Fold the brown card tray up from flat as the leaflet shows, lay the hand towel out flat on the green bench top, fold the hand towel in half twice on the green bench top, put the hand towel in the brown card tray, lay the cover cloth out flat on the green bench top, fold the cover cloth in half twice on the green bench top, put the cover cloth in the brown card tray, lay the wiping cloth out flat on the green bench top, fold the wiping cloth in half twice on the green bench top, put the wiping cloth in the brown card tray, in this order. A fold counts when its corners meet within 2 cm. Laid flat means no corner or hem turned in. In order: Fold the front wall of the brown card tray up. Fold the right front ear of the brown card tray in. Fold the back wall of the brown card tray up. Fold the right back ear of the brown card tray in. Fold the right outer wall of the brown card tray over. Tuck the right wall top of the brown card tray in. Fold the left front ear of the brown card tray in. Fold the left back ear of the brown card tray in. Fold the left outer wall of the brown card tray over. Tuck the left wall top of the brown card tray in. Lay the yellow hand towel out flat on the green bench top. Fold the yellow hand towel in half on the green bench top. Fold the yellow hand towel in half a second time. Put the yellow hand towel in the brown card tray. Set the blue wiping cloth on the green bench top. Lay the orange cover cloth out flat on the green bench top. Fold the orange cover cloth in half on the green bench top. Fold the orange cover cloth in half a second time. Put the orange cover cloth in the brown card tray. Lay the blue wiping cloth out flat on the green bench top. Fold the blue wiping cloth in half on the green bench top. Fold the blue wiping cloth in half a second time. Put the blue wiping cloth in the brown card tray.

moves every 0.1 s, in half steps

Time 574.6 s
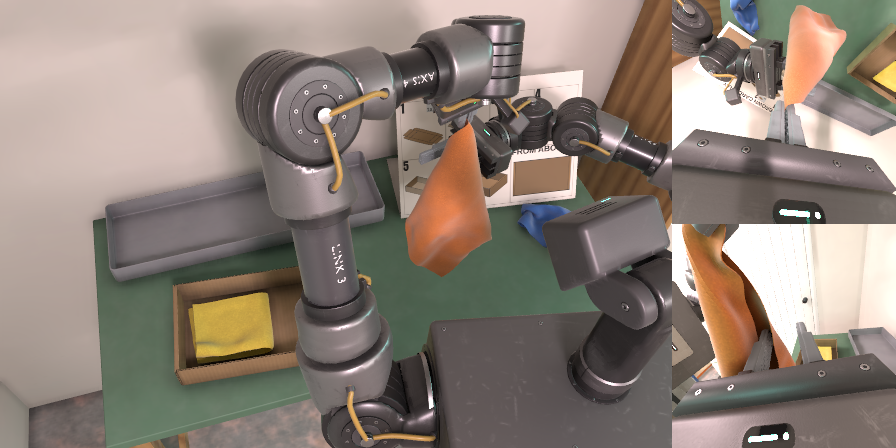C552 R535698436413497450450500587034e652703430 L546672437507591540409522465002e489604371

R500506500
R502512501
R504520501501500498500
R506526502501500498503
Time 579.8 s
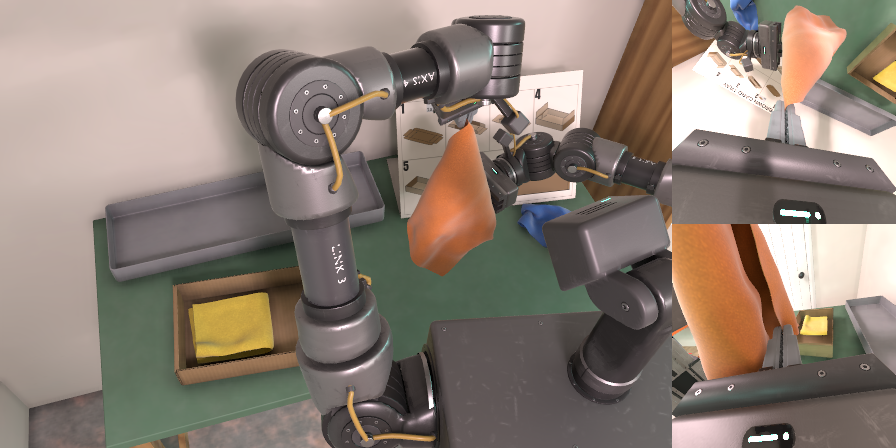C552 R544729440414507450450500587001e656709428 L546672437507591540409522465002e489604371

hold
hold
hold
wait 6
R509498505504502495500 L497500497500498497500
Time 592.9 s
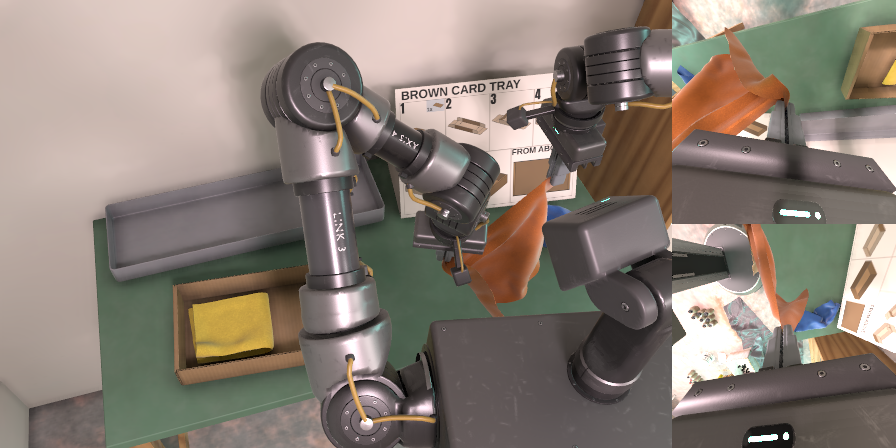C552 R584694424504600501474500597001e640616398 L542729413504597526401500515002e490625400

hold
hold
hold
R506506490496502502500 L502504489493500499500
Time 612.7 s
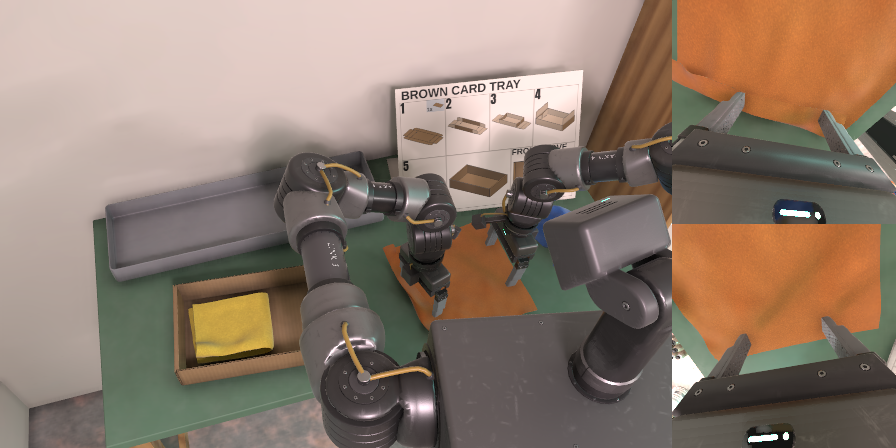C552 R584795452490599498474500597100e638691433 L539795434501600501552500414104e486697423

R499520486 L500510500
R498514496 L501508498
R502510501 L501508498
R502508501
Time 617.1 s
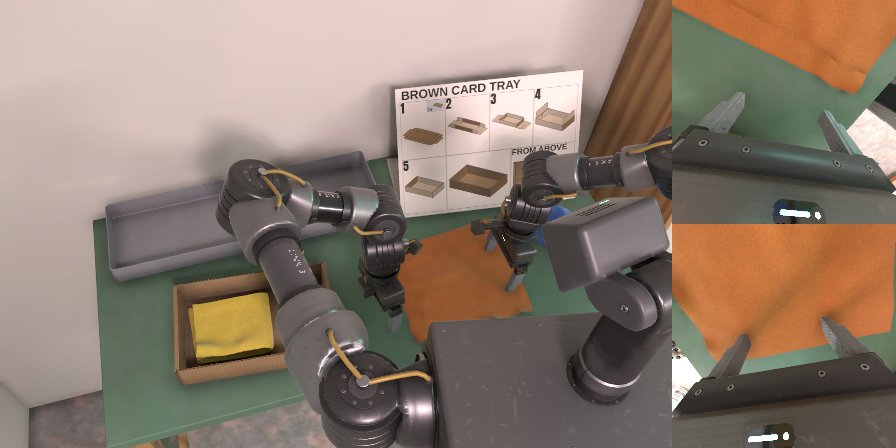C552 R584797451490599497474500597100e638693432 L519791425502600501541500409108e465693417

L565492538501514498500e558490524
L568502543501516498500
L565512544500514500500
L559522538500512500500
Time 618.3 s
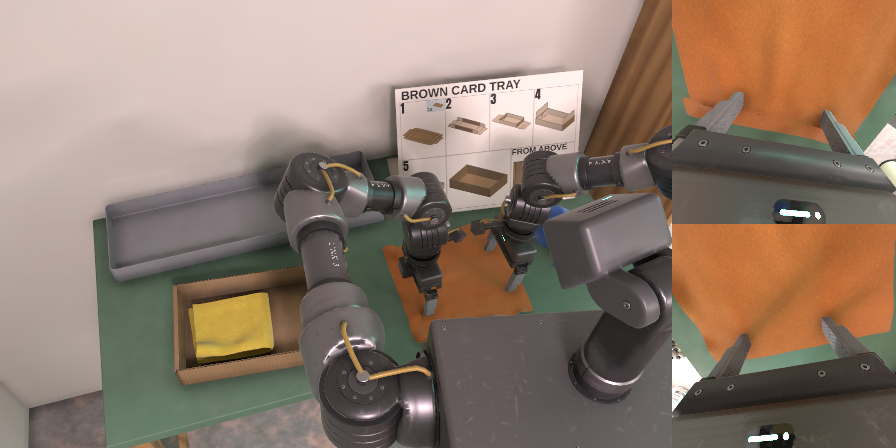C552 R584797451490599497474500597100e637693432 L539797438504600501526500403107e486697423

L496504499
L489504498
L484504497
L481502497
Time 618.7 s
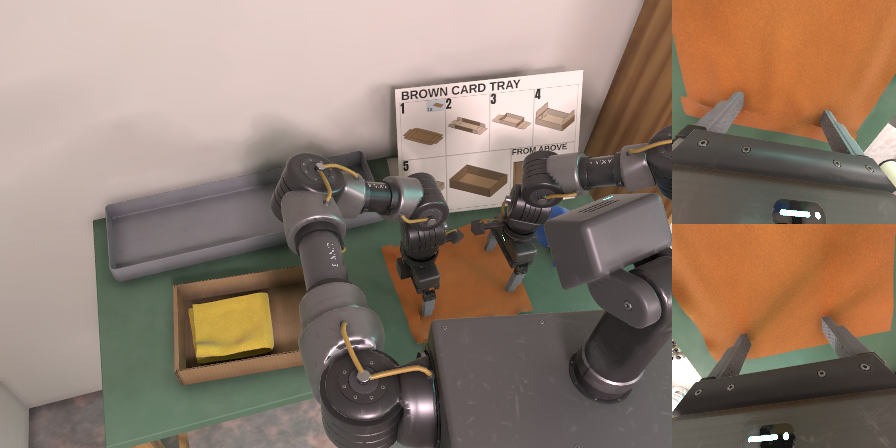C552 R584797451490599497474500597100e637693432 L538797437504600501526500403107e484697423

L479502497
L479502497
L479502497
L481504497
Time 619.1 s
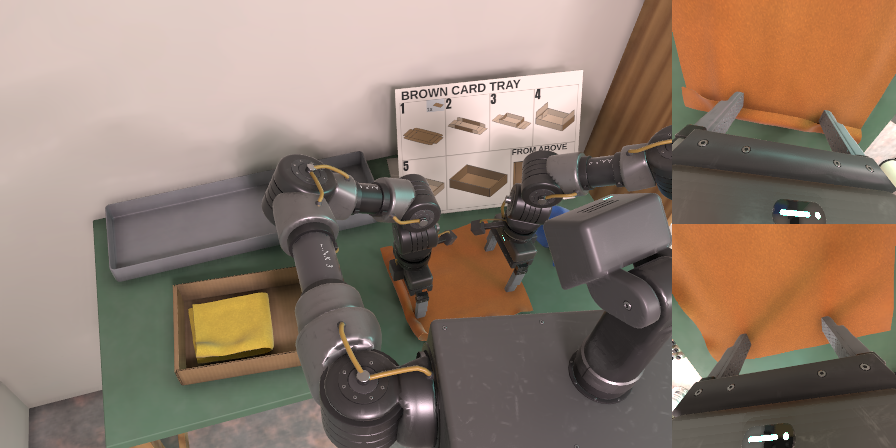C552 R584797451490599497474500597100e637693432 L534797436504600501526500404107e481697422

L481504497
L483504496
hold
hold
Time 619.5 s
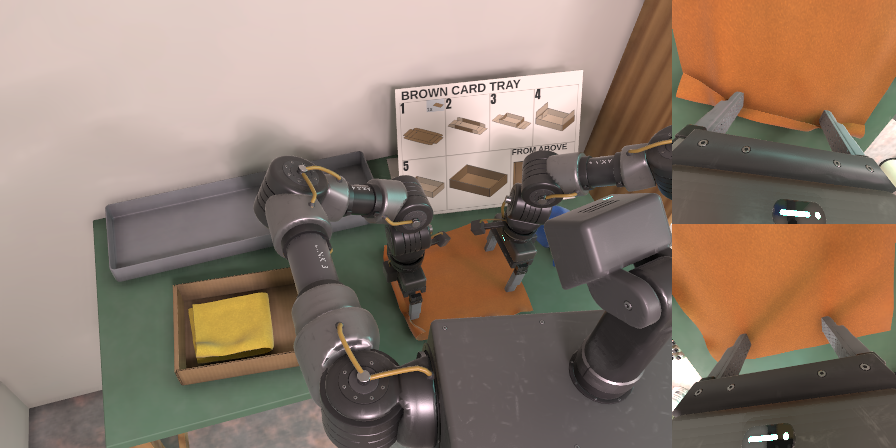C552 R584797451490599497474500597100e637693432 L531797435504600501526500404107e478697421

R502508501
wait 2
L490502499
L484502497
L480500499
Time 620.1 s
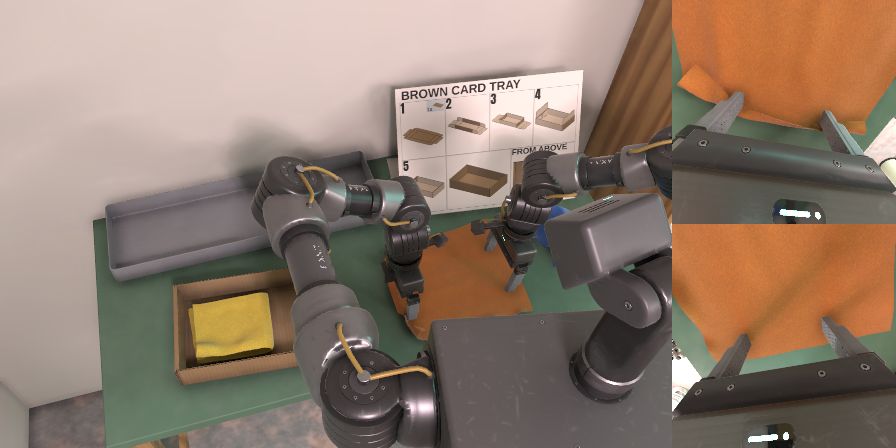C552 R584797451490599497474500597100e637693432 L529797435504600501526500404107e476697421

L482500500
L483500501
L483500504
L482500508
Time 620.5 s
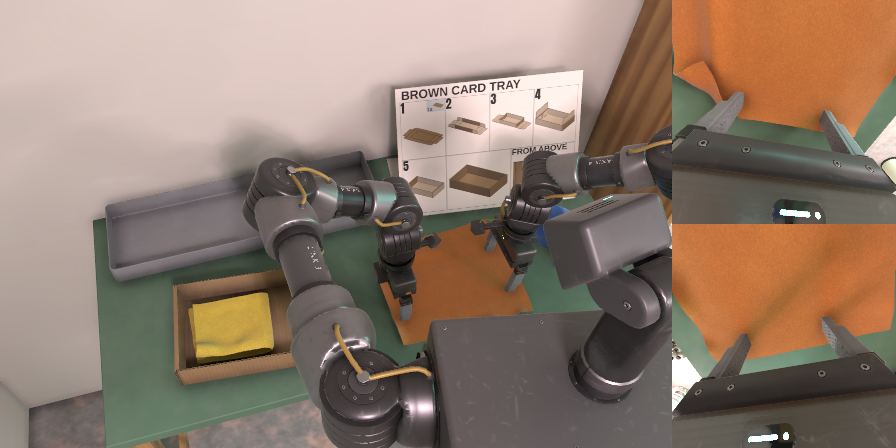C552 R584797451490599497474500597100e637693432 L526797435504600502526501403107e473696420

L482500511
L489500509
L496500505
hold
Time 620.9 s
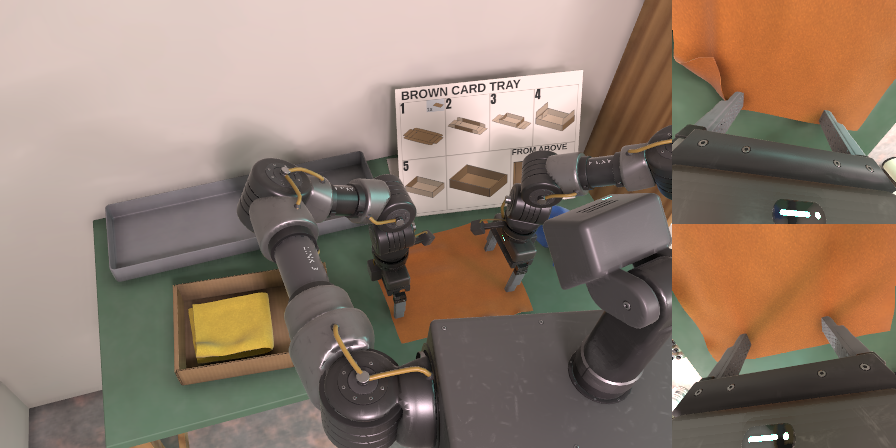C552 R584797451490599497474500597100e637693432 L523797436504600502526501403107e472696419

hold
hold
hold
L502502501
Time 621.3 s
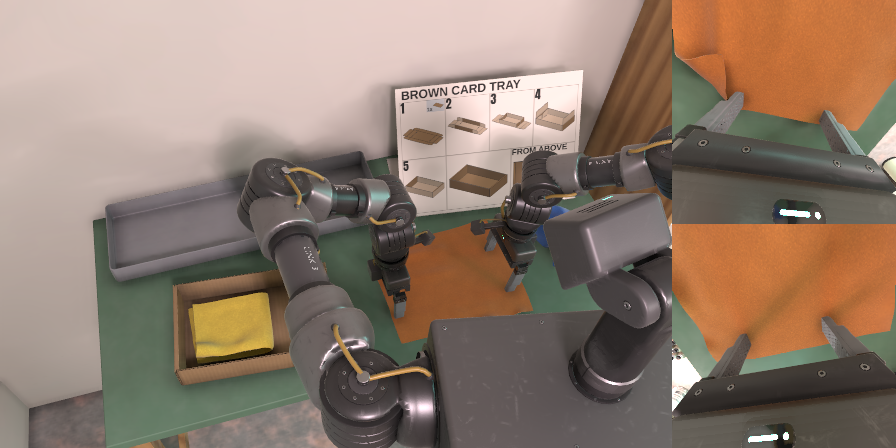C552 R584797451490599497474500597100e637693432 L523797436504600502526501403107e472696419

hold
hold
hold
L504498501497500500500
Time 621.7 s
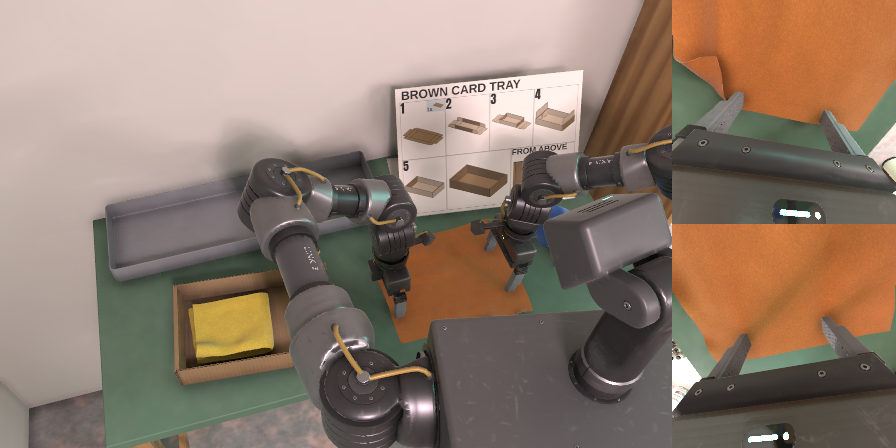C552 R584797451490599497474500597100e637693432 L524797436504600501526501403107e472696419

L507496501
L516494503
L523498504
L525500508
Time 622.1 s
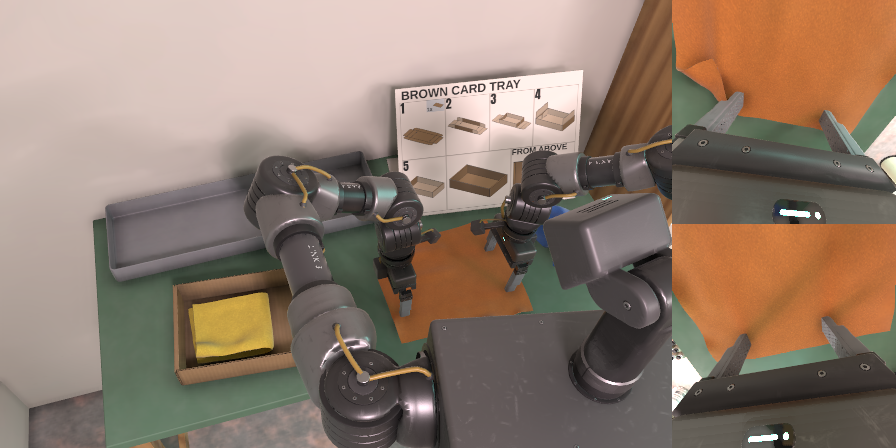C552 R584797451490599497474500597100e637693432 L527796437504600500526499403107e474695420

L524504513
L510504519
L497504521
L485502524
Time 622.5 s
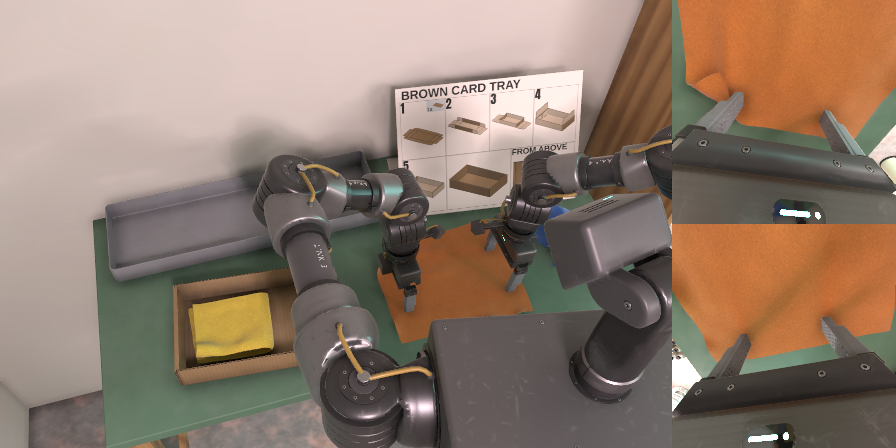C552 R584797451490599497474500597100e637693432 L528797440503600500526499403107e478696421

L479500524
L476500524
L476502524
L476502524
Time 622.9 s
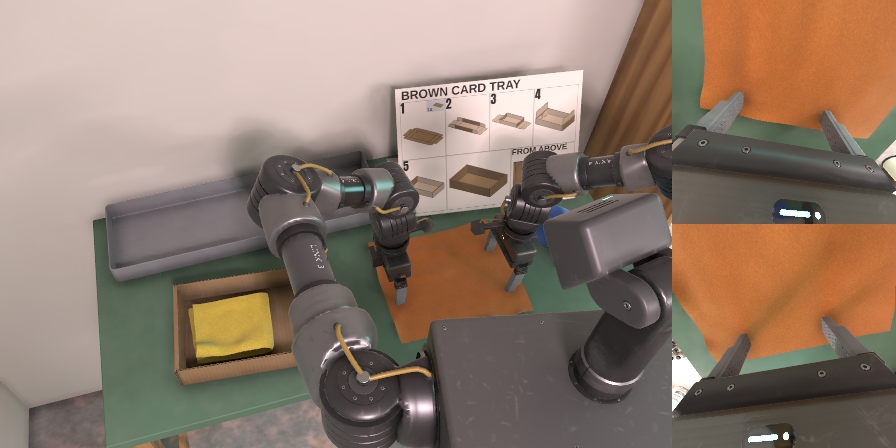C552 R584797451490599497474500597100e637693432 L524797445503600500526499403107e476696421

L475500526
L475500526
L475500526
L475500526
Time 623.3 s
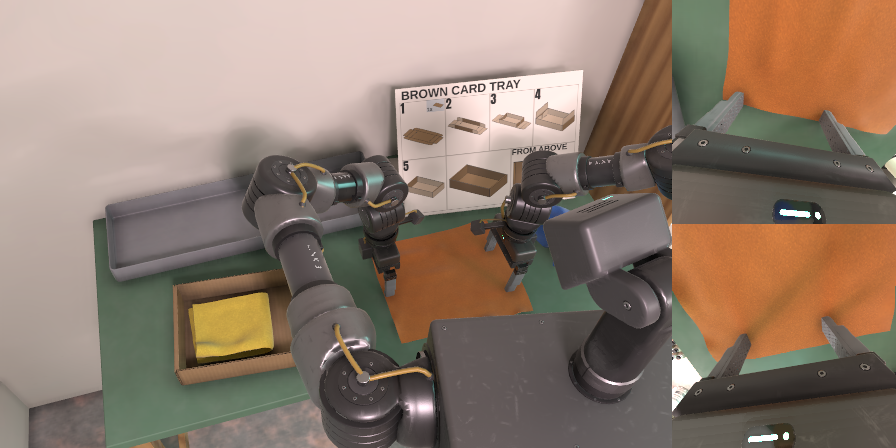C552 R584797451490599497474500597100e637693432 L519797450504600500526499403107e474695420

L476500524
L477494520
L480490517
L488490511
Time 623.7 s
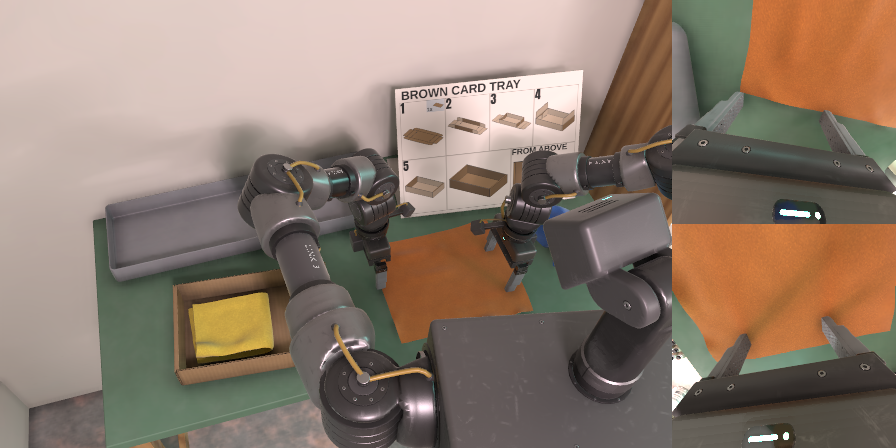C552 R584797451490599497474500597100e637693432 L514795453504600500526499403107e472694420

hold
hold
hold
R502502501 L504488490500500500495
R502494501500500500496 L508474475500500500484
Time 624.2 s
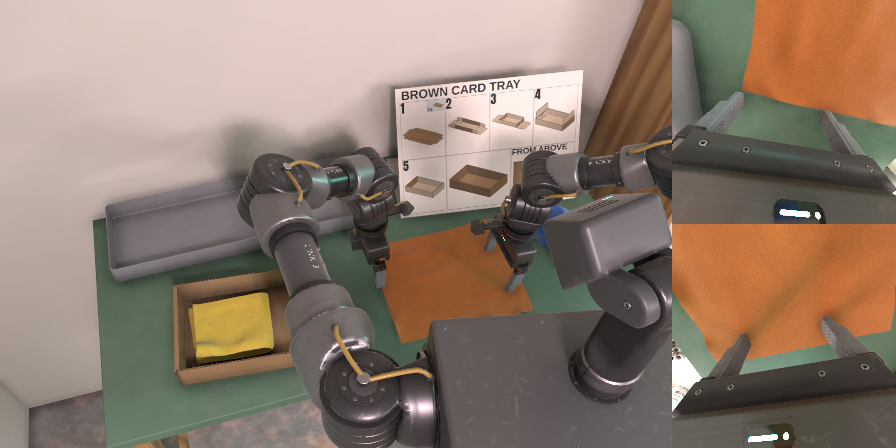C552 R584797451490599497474500597100e637693432 L514794453504600500526499403107e472693419

R503478497 L513464458503500500500
R502464491501500498486 L519466445503500500475
R509462481 L526478427
R512468471501500496484 L535492411499500502481e500494500
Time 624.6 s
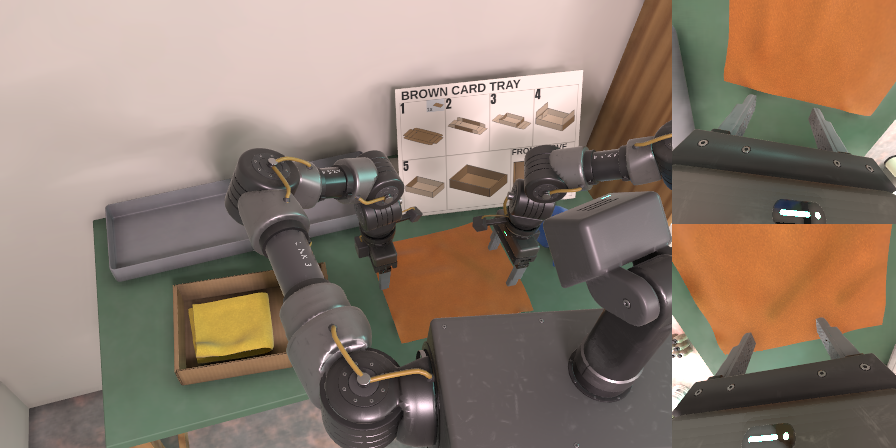C552 R584792449491600498474500597086e639689433 L518788443504600502526501403075e467689418

R520476462501500496500 L540500402
R525484453500500494479 L540500402497500500485
R530492441500500494500 L539500409498500499500
R532496435501500496482 L536498420500500500492
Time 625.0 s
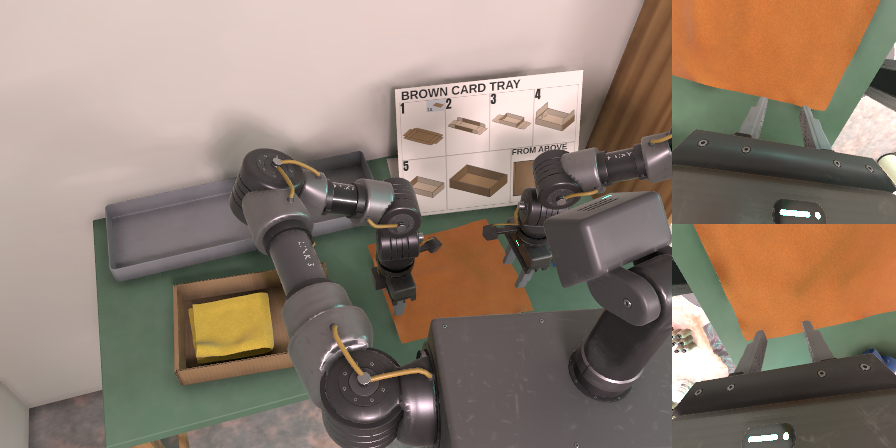C552 R589788440494600498474500597051e644685432 L526788423503600502526501403046e470690419

R528498437501500496500 L529498433
R526498449 L522500447
R513498469500500497500 L512502471
R505500488
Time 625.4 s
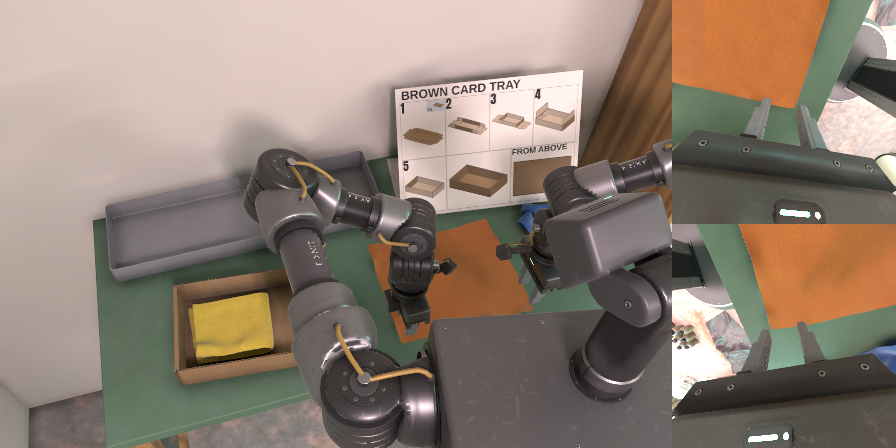C552 R594787430496600500474499597038e648685432 L530788413503600502526501404038e474692421

hold
hold
hold
hold
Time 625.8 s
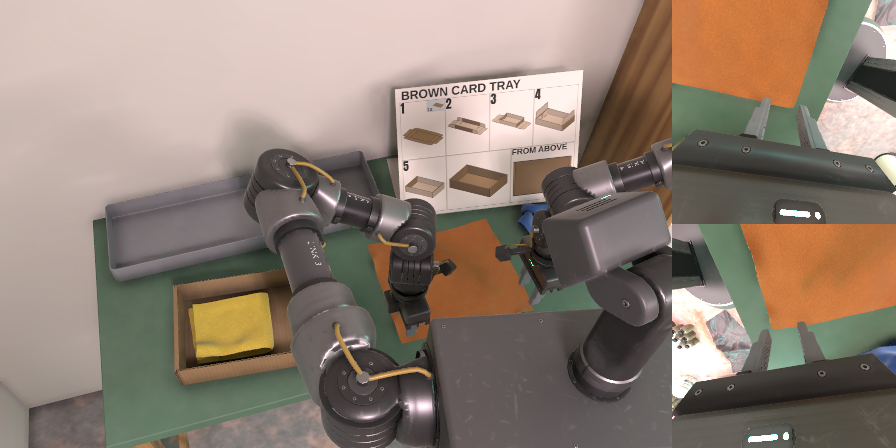C552 R594788430497600499474500597038e647685432 L530788412503600502526501403038e475692421

hold
L501498498
hold
hold
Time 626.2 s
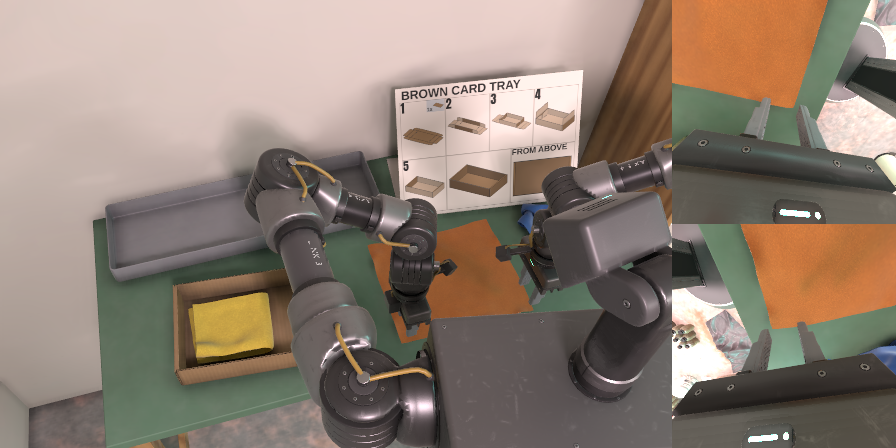C552 R594788429497600499474500597038e647685432 L530788412503600502526501403038e475692421

hold
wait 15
R500510497 L500510497
R502520494501500498503 L500520494502500501503
R502528491 L499526492
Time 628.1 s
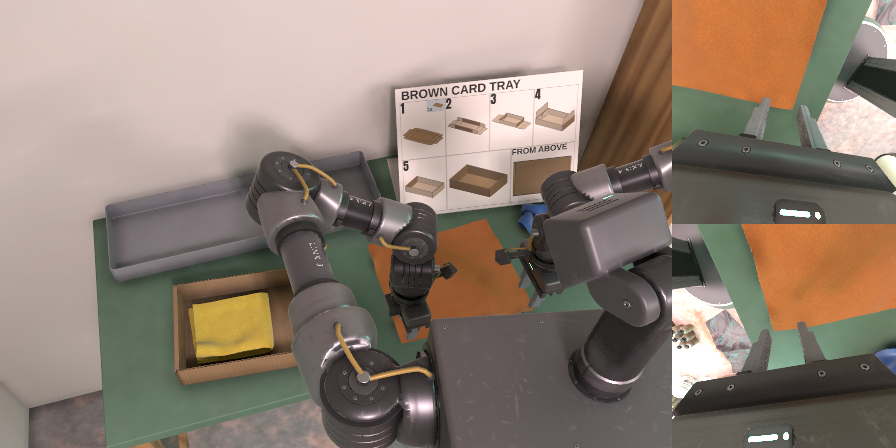C552 R594790429497600500474500597038e647686432 L530790412503600502526501403041e475694421

R502526494503500500497 L499526492502500501496e511516502
R502526491503500500500 L499526492502500501500
R502526491 L500526494
R500520494501500498500 L501520496502500501500
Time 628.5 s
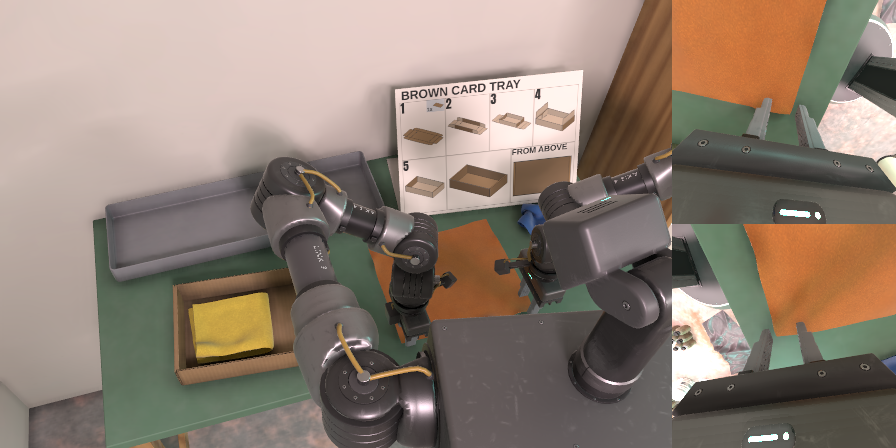C552 R595795427498600501474498597035e646691432 L530795410502600503526502404035e477697421

R498516499 L501518498
R499512502 L500510500
R500510500 L500508500
L500504500
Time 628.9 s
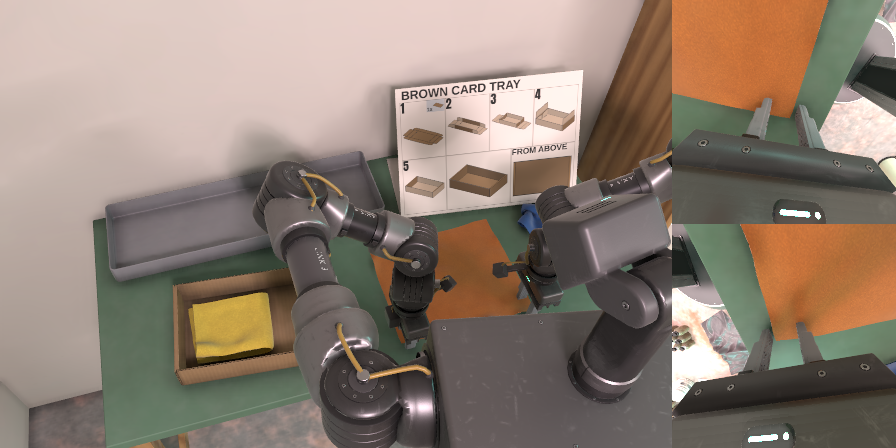C552 R594797427498600501474498597035e646693432 L530797410501600503526503403035e477700421

R500504500500500500495 L500504500500500500496
L499504502
R500504503500500500493 L498504506500500500490
R500504506 L496504507
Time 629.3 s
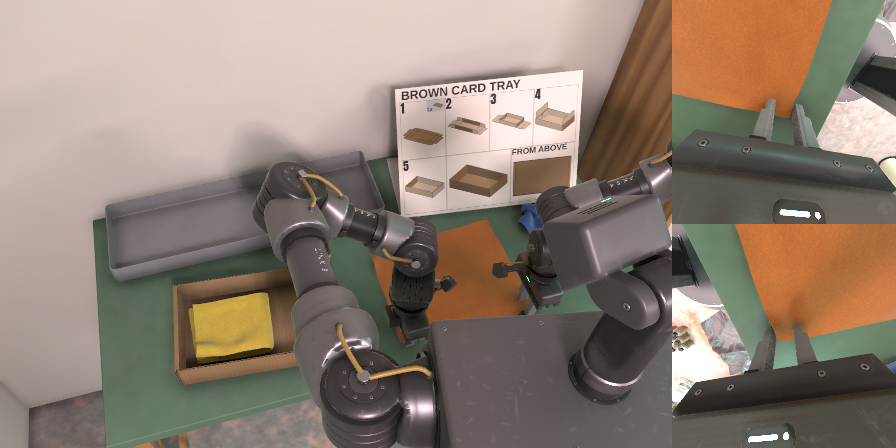C552 R594797428498600502474497597025e645693432 L530797411501600503526503403025e477700421

R500504506500500500494 L496504507500500500495
R499504507 L496504507
R499506507500500500495 L498504506502500501495
R498506509502500501500 L498504506
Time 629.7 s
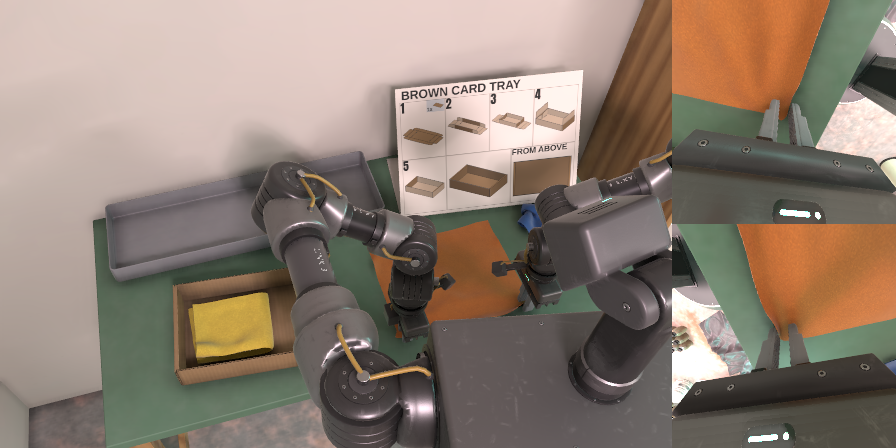C552 R594797429498600503474497597014e645693432 L530797412501600504526504403015e477699421

R499506507502500501496 L498504506502500501495
R501504508502500501500e497494500 L498504509
R501504508502500501496 L496504507502500501497
R499504510 L496504507
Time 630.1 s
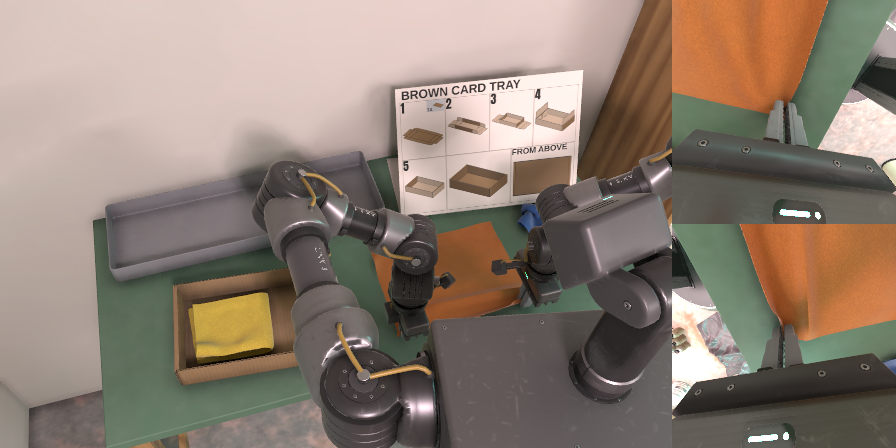C552 R594797430497600504474496597004e645692432 L530797413501600505526505404005e477699421

R499506507503500500500 L495504506502500501500
R500506506503500500495 L498504506502500501495
R502504504
L497504503500500500500
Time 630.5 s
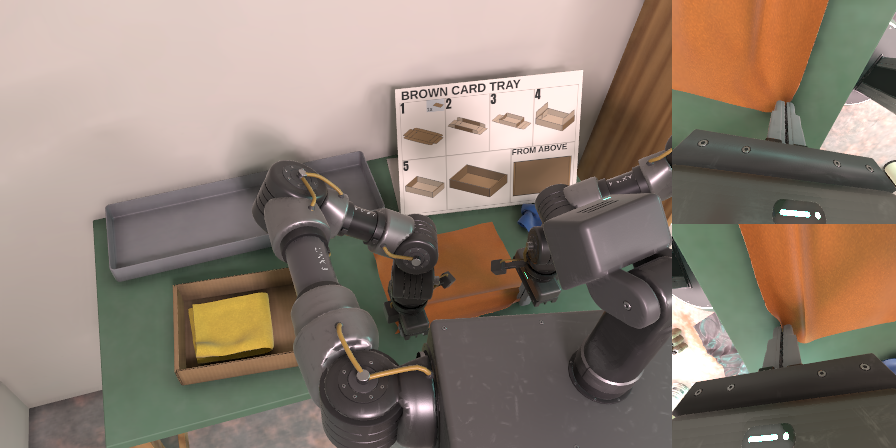C552 R593797431497600505474494596001e645692432 L530797413500600506526506404001e477699421

hold
hold
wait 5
R502500501 L497498500
R500494503498500499500 L497492500
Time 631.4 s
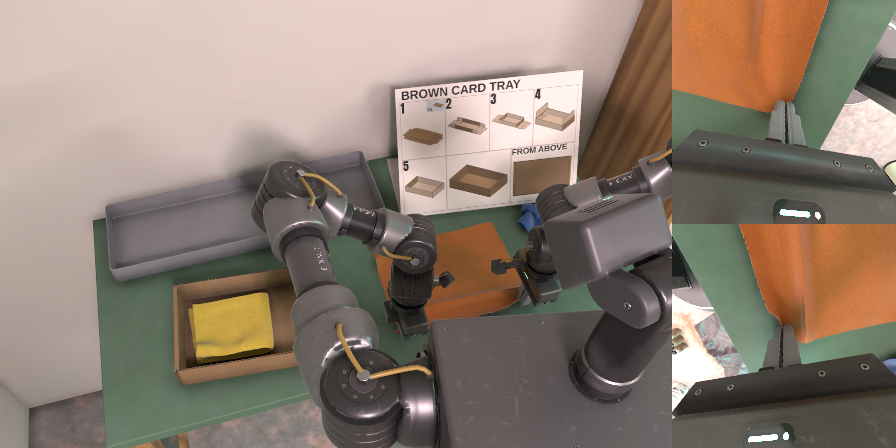C552 R593797431497600505474494596001e645692432 L529797414501600506526506404001e477699421

R500486503 L497486503497500500500
R502480504496500499500 L499480504496500499500
R500476506496500499500 L498476506496500499500
R499476510496500499500 L498478506496500499500
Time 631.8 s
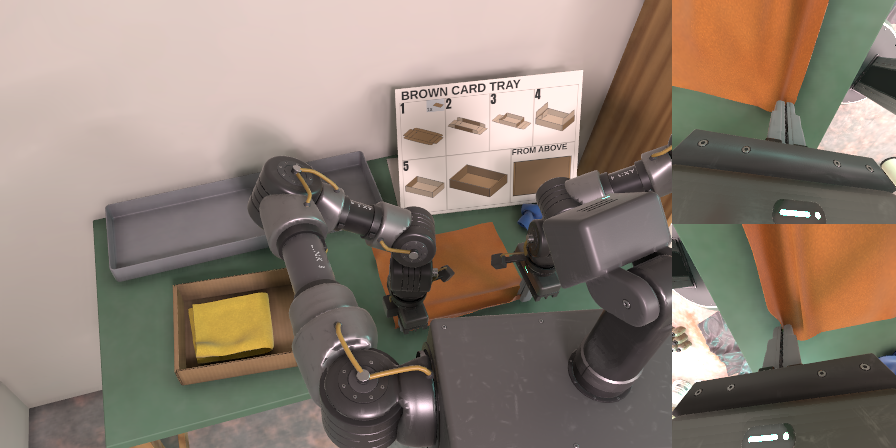C552 R593794431497600503474497597001e645689432 L529794415501600504526504403001e476696421

R499484507497500497500 L498486506
L499494504
hold
hold
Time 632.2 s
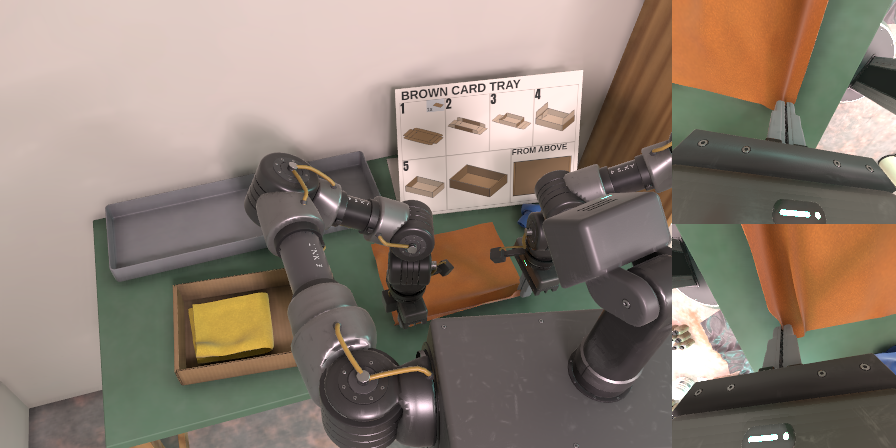C552 R593792432498600501474498597001e645687432 L529792415502600503526502403001e475694420

hold
R500492503 L499492504
R498482509 L496484510
R498476514 L495476515
R498476517 L496476517
